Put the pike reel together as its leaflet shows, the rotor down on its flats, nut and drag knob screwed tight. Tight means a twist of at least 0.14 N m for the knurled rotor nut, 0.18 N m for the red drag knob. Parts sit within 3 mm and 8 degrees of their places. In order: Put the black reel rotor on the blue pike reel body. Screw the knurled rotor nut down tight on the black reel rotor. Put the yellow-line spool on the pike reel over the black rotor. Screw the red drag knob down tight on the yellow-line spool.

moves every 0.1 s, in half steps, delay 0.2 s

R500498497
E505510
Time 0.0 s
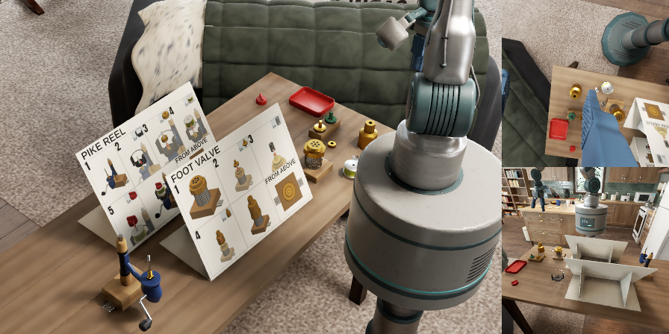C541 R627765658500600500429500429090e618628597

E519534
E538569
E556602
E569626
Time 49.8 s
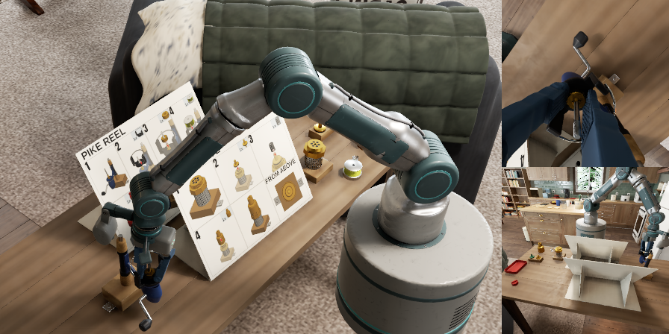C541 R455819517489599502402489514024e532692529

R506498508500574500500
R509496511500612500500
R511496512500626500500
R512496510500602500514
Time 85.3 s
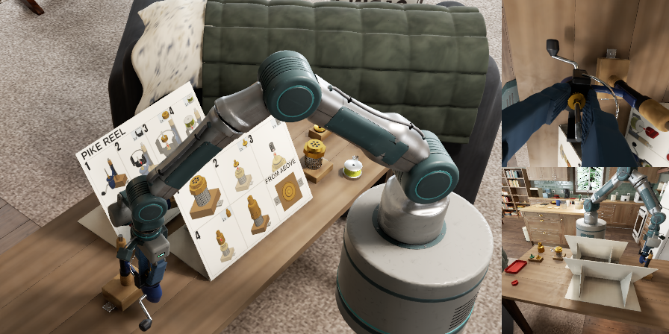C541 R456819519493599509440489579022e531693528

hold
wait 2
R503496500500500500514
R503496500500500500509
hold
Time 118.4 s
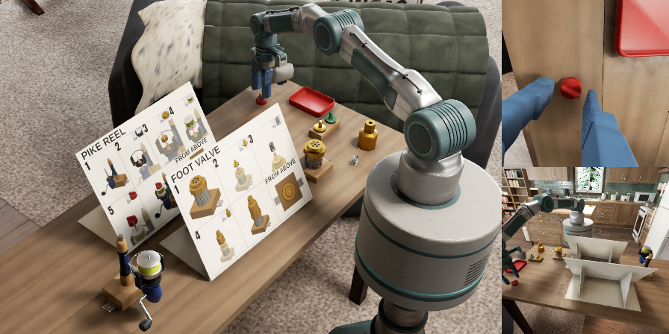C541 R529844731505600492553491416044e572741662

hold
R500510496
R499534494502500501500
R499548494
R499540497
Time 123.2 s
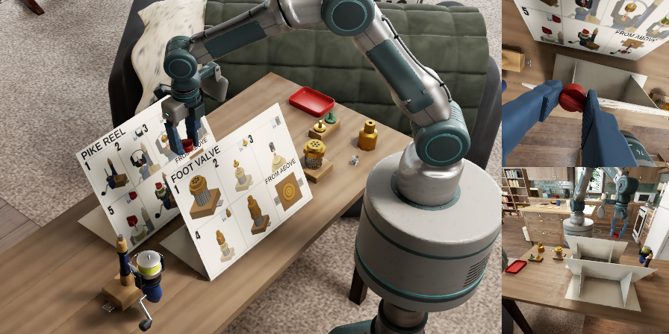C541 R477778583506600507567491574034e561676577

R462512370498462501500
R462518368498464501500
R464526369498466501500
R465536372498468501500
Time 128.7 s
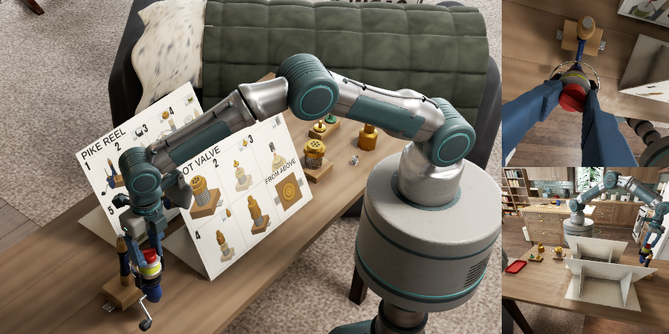C541 R462804519506600504576492564034e542705546

R500496482499628498500
R496496484498630498500
R493496485498630498500
R490498487497628499500
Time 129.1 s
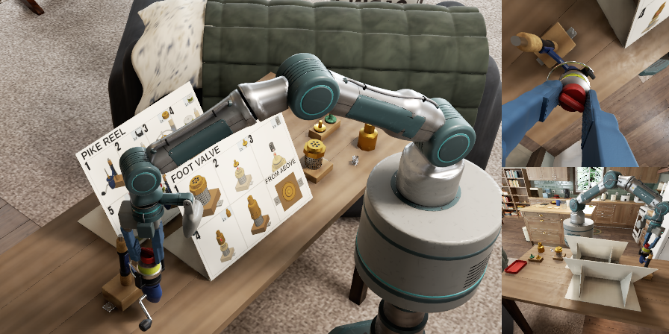C541 R463804516507600498598493481034e542705546

R488498491498628501500
R485498496499630502500
R485498499497630501500
R484498504498630501500
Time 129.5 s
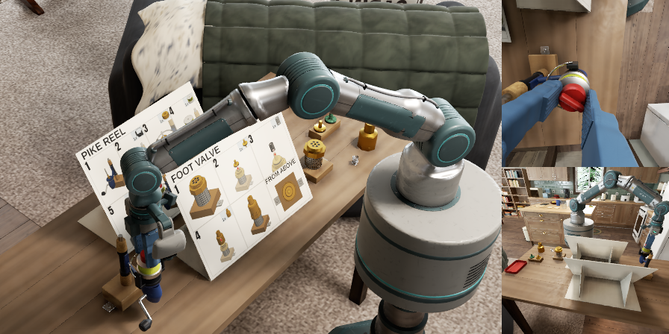C541 R460804512502600493536493407034e542704546

R486496508500628502500
R486498513498628502500
R490498516499628503500
R492496519500630503500
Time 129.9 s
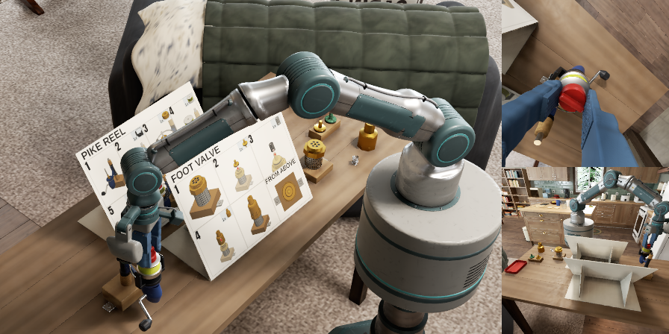C541 R456804512497600494459493409034e542704546

R496496520500630503500
R501496521503628504500
R505496522503628503500
R510496520502628502500
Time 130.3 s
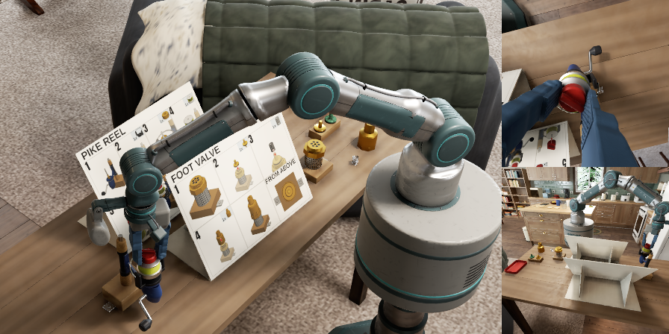C541 R454804516493600500401493487034e542704546

R512496520502620502515
R508496514501578502509
R502494509500522503500
R494494497500454503500
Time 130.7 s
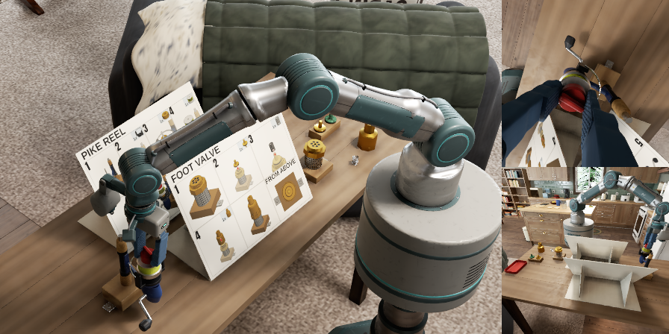C541 R454804519495600505420493559034e542705546

R492496486501404501500
R496498478500378500500
R499498476500372500500
R507498476500372500500
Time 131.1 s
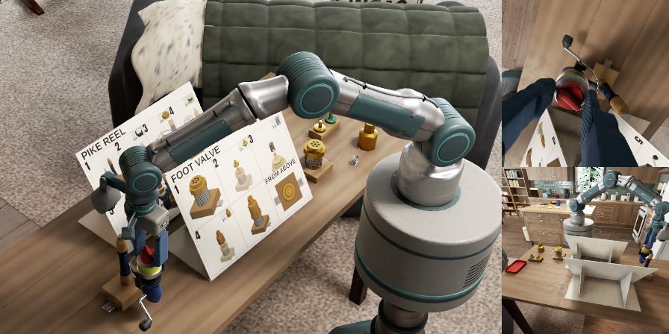C541 R453804519493600504410492543043e542705546

R510498476500372500500
R515496481498372500500
R517496484498372499500
R522496489498372499500
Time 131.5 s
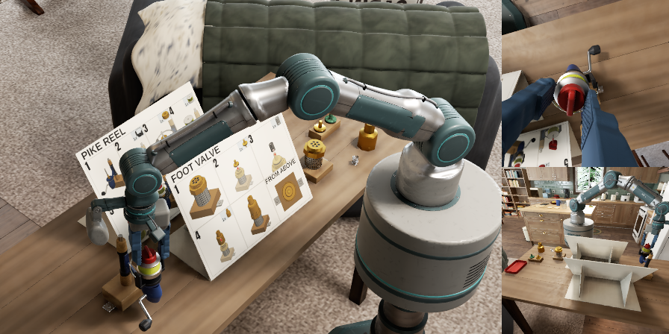C541 R454804514493600498410493457043e542705546

R524496491500372500500
R525496497498372501500
R527496502500372498500
R526498508500374498500
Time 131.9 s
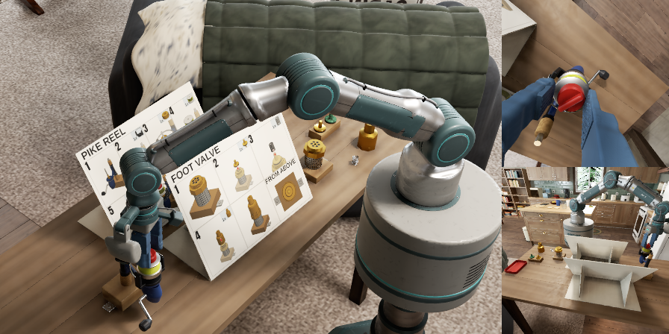C541 R457804512498600493478493403043e542705546

R523498509500374500500
R520498514500372500500
R518496519500372500500
R513498523502372499500
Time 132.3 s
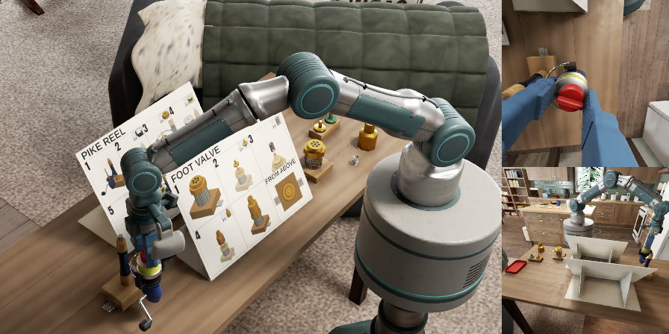C541 R461804513505600494562492422043e542704546

R507498523502374499500
R501498522502372500500
R498496522500372498500
R493496521500372500500
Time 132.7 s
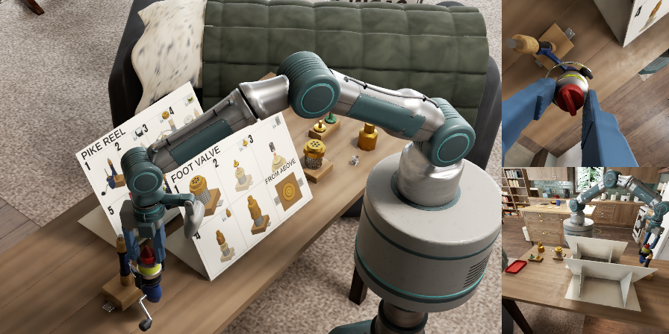C541 R463804517507600500600493499043e542704546

R489496519500374500500
R484496513502374501500
R483498508501382502483
R490498503500422500500
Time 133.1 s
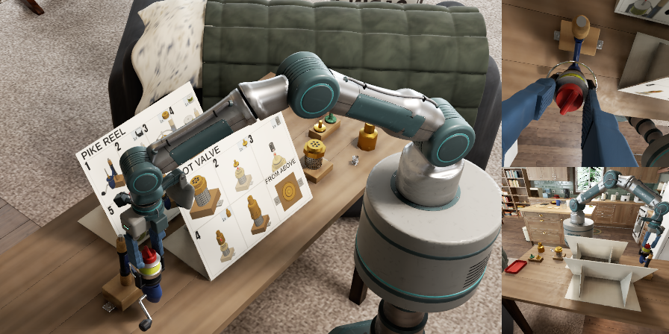C541 R461804521505600506563492578043e542704547

R498498499500468500500
R502496500
hold
hold
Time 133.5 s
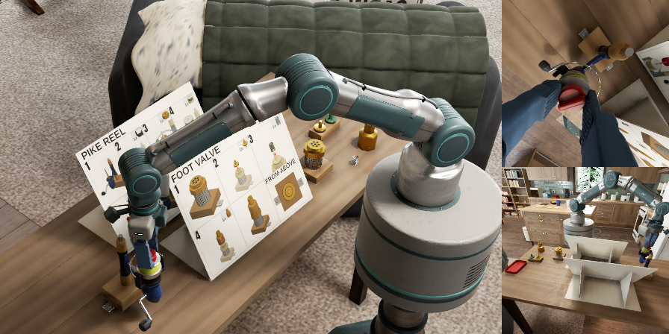C541 R459804521501600508510492599035e542705546

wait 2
R512496501500550502500
R520496498500600502500
R523496493500628500500
R521494488500630500500
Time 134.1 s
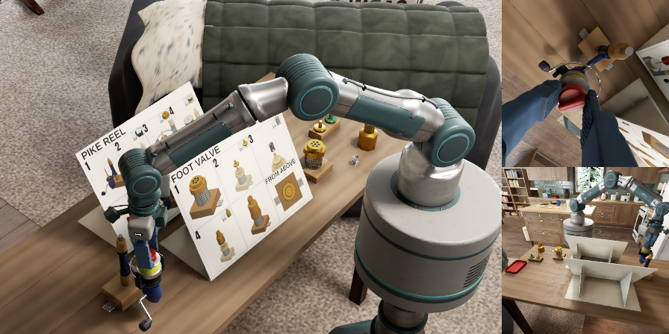C541 R459804521502600508521492598034e542705546

R516494485500630500500
R513496485499630502500
R507496481497632501500
R503496482498632499500
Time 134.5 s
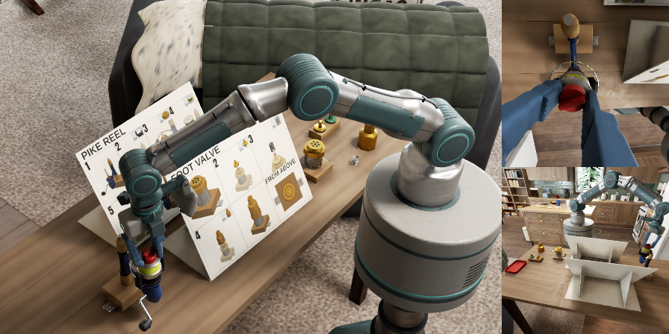C541 R462804519507600505588492546034e542705546

R498496484498630500500
R493496485498630500500
R490496487498632501500
R487496490498632501500
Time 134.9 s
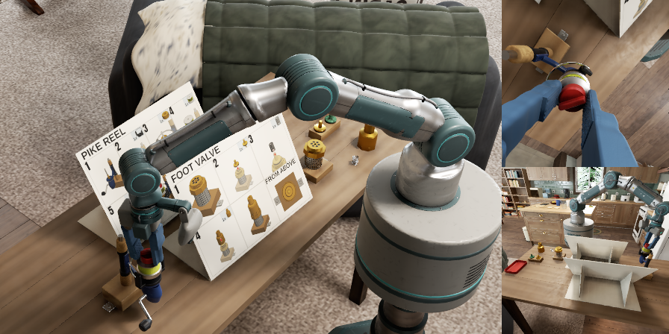C541 R462804515507600498591492460034e542705546

R484496494499630502500
R483496498499630502500
R483496502499630502500
R484496505500632502500
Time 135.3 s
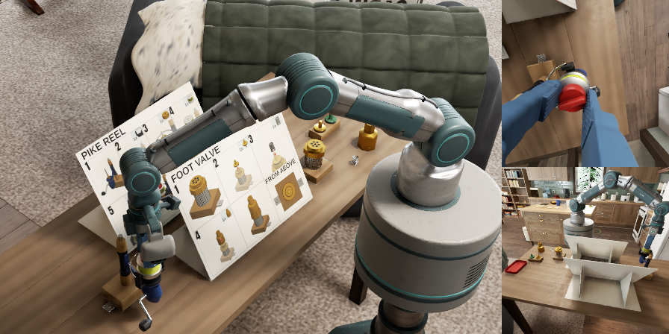C541 R459804512502600493525492404034e542705546

R486496511500630502500
R487496515501630502500
R492496519501628502500
R495496519502628501500
